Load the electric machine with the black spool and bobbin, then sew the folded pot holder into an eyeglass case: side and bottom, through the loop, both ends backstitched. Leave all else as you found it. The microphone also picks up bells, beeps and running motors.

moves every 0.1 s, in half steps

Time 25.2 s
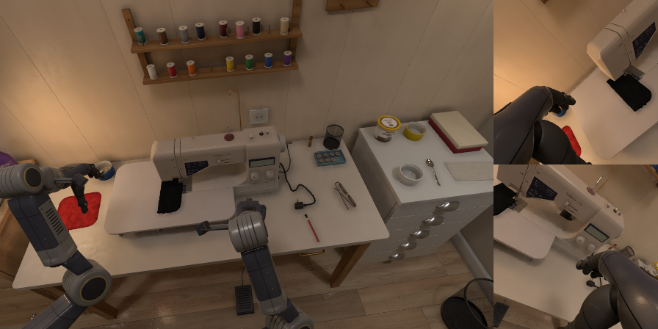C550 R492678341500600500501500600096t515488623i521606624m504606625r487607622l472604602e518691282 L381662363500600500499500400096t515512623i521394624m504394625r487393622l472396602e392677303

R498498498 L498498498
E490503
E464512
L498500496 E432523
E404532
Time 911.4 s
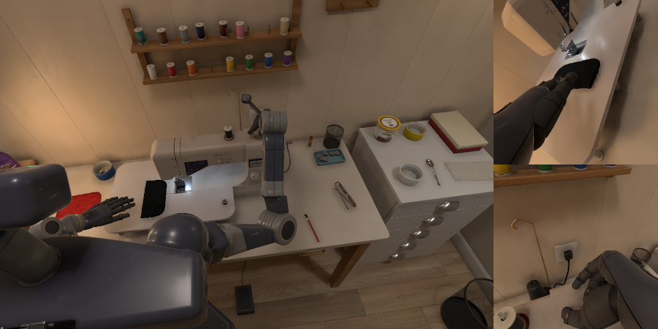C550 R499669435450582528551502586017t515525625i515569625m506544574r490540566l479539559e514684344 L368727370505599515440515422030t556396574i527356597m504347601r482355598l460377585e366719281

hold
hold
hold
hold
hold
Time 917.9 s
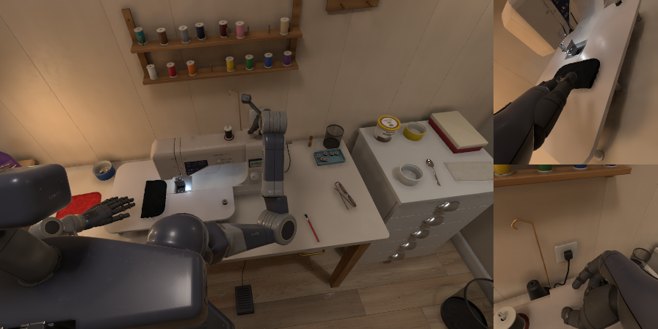C550 R499669435450582528551502586017t515525625i515569625m506544574r490540566l479539559e514684344 L368727370505599515440515422030t556396574i527356597m504347601r482355598l460377585e366719281

hold
hold
hold
hold
hold
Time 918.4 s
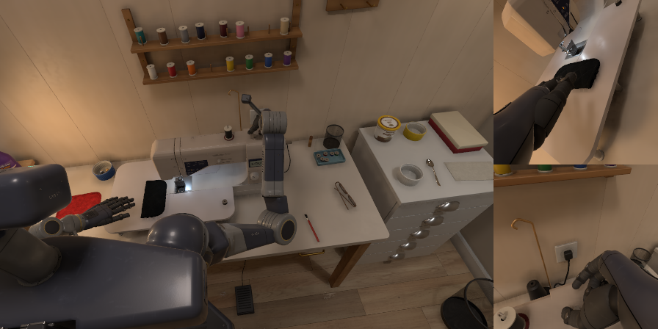C550 R499669435450582528551502586017t515525625i515569625m506544574r490540566l479539559e514684344 L368727370505599515440515422030t556396574i527356597m504347601r482355598l460377585e366719281

hold
hold
hold
hold
hold
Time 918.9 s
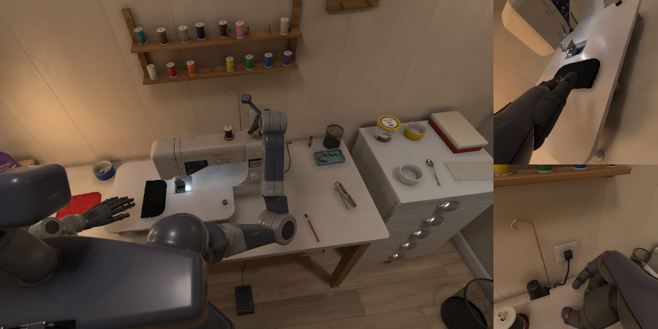C550 R499669435450582528551502586017t515525625i515569625m506544574r490540566l479539559e514684344 L368727370505599515440515422030t556396574i527356597m504347601r482355598l460377585e366719281

hold
hold
hold
hold
hold
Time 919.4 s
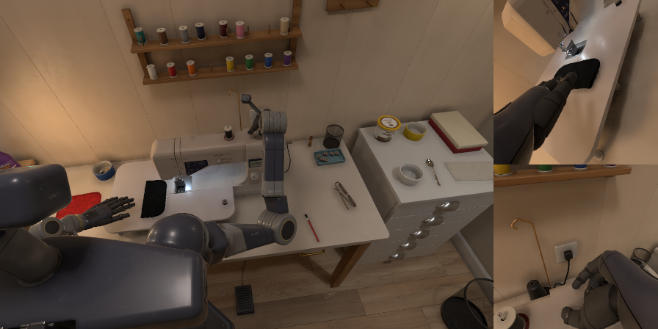C550 R499669435450582528551502586017t515525625i515569625m506544574r490540566l479539559e514684344 L368727370505599515440515422030t556396574i527356597m504347601r482355598l460377585e366719281

hold
hold
hold
hold
hold
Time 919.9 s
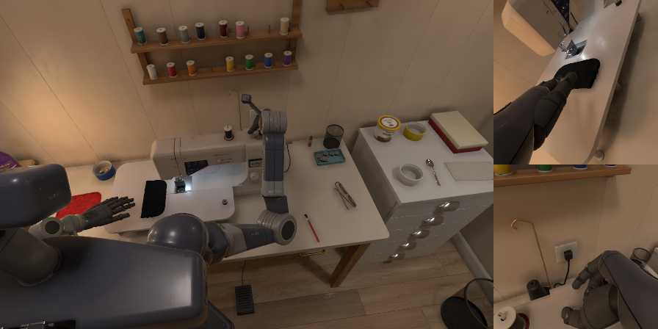C550 R499669435450582528551502586017t515525625i515569625m506544574r490540566l479539559e514684344 L368727370505599515440515422030t556396574i527356597m504347601r482355598l460377585e366719281

hold
hold
hold
hold
hold
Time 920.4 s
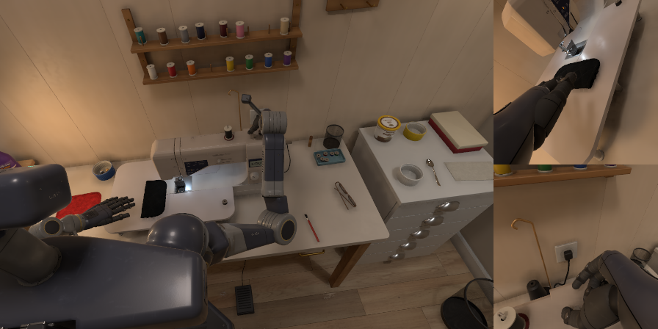C550 R499669435450582528551502586017t515525625i515569625m506544574r490540566l479539559e514684344 L368727370505599515440515422030t556396574i527356597m504347601r482355598l460377585e366719281

hold
hold
hold
hold
hold
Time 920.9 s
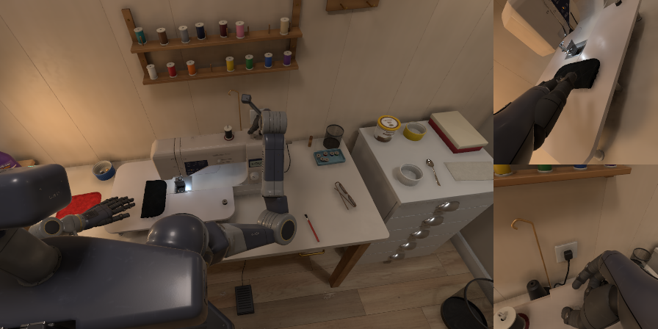C550 R499669435450582528551502586017t515525625i515569625m506544574r490540566l479539559e514684344 L368727370505599515440515422030t556396574i527356597m504347601r482355598l460377585e366719281

hold
hold
hold
hold
hold
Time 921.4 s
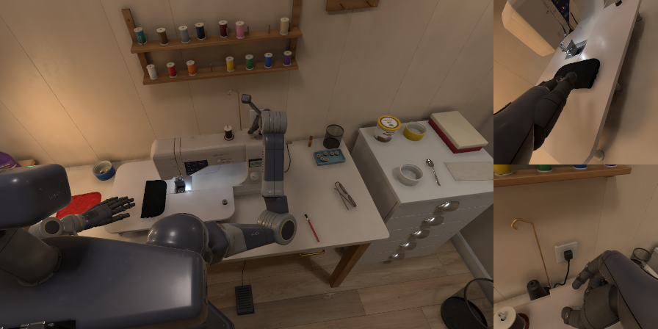C550 R499669435450582528551502586017t515525625i515569625m506544574r490540566l479539559e514684344 L368727370505599515440515422030t556396574i527356597m504347601r482355598l460377585e366719281

hold
hold
hold
hold
hold
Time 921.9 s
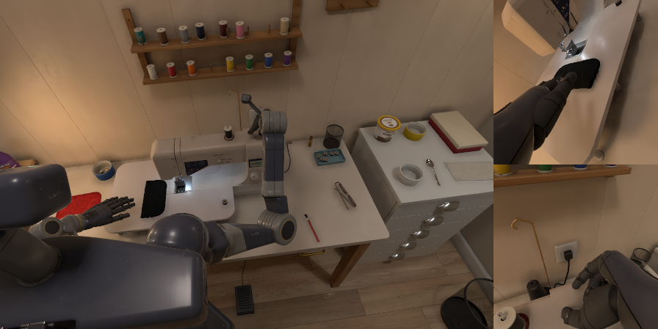C550 R499669435450582528551502586017t515525625i515569625m506544574r490540566l479539559e514684344 L368727370505599515440515422030t556396574i527356597m504347601r482355598l460377585e366719281

hold
hold
hold
hold
hold
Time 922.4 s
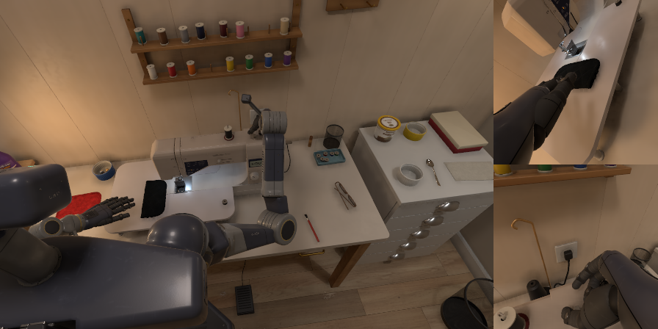C550 R499669435450582528551502586017t515525625i515569625m506544574r490540566l479539559e514684344 L368727370505599515440515422030t556396574i527356597m504347601r482355598l460377585e366719281

hold
hold
hold
hold
hold
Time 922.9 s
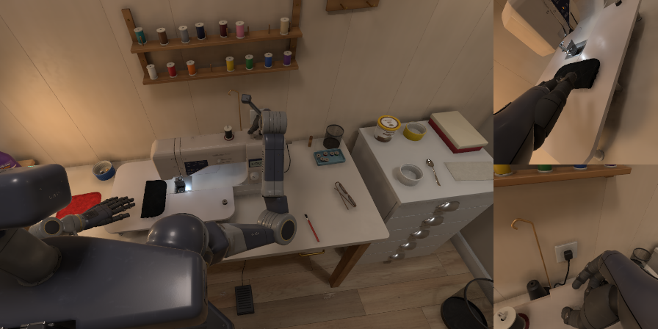C550 R499669435450582528551502586017t515525625i515569625m506544574r490540566l479539559e514684344 L368727370505599515440515422030t556396574i527356597m504347601r482355598l460377585e366719281

hold
hold
hold
hold
hold
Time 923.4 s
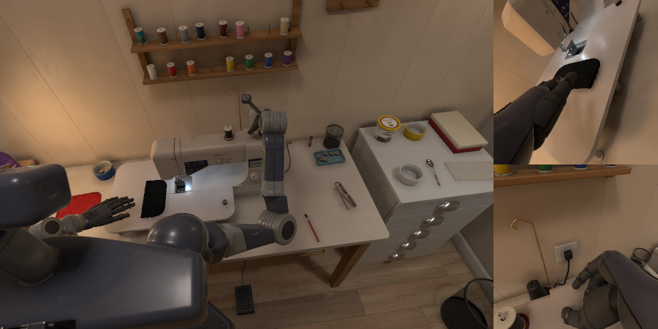C550 R499669435450582528551502586017t515525625i515569625m506544574r490540566l479539559e514684344 L368727370505599515440515422030t556396574i527356597m504347601r482355598l460377585e366719281

hold
hold
hold
hold
hold
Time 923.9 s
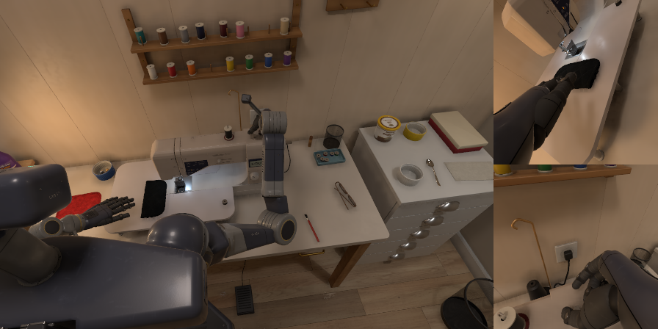C550 R499669435450582528551502586017t515525625i515569625m506544574r490540566l479539559e514684344 L368727370505599515440515422030t556396574i527356597m504347601r482355598l460377585e366719281

hold
hold
hold
hold
hold
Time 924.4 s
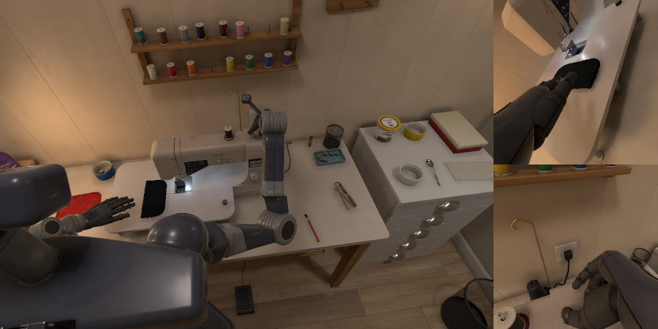C550 R499669435450582528551502586017t515525625i515569625m506544574r490540566l479539559e514684344 L368727370505599515440515422030t556396574i527356597m504347601r482355598l460377585e366719281

hold
hold
hold
hold
hold
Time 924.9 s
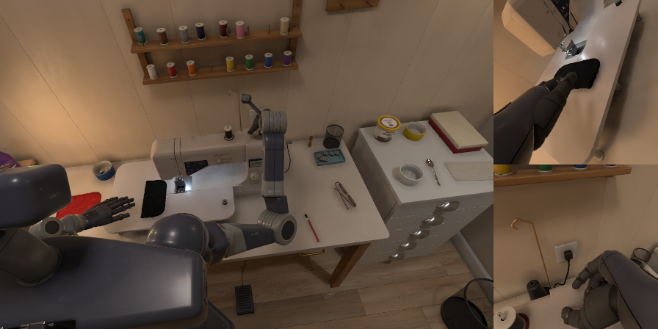C550 R499669435450582528551502586017t515525625i515569625m506544574r490540566l479539559e514684344 L368727370505599515440515422030t556396574i527356597m504347601r482355598l460377585e366719281

hold
hold
hold
hold
hold
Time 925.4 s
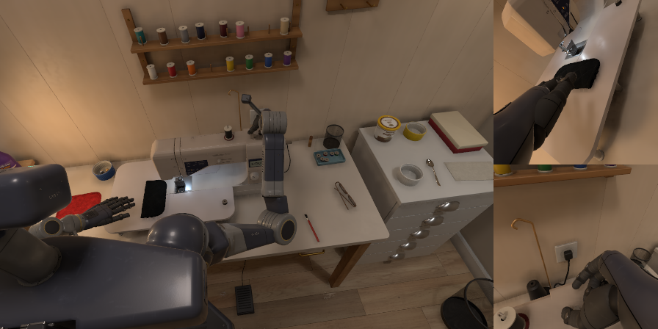C550 R499669435450582528551502586017t515525625i515569625m506544574r490540566l479539559e514684344 L368727370505599515440515422030t556396574i527356597m504347601r482355598l460377585e366719281

hold
hold
hold
hold
hold
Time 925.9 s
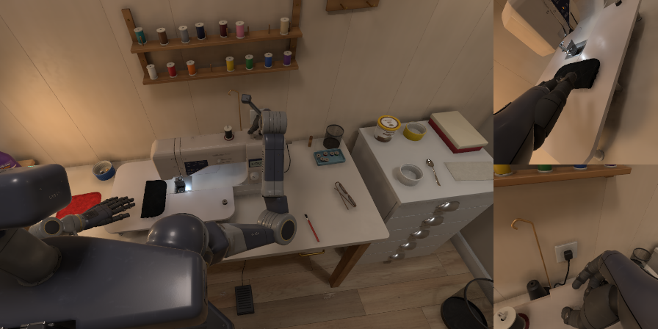C550 R499669435450582528551502586017t515525625i515569625m506544574r490540566l479539559e514684344 L368727370505599515440515422030t556396574i527356597m504347601r482355598l460377585e366719281

hold
hold
hold
hold
hold
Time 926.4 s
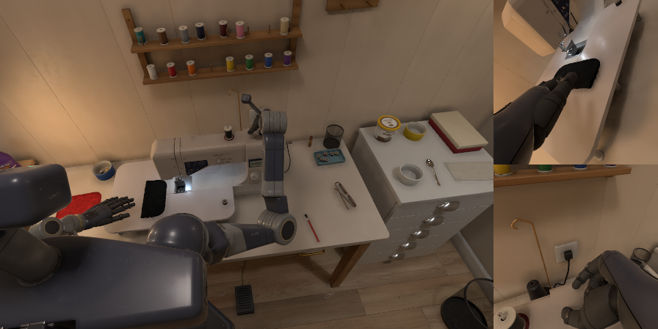C550 R499669435450582528551502586017t515525625i515569625m506544574r490540566l479539559e514684344 L368727370505599515440515422030t556396574i527356597m504347601r482355598l460377585e366719281

hold
hold
hold
hold
hold
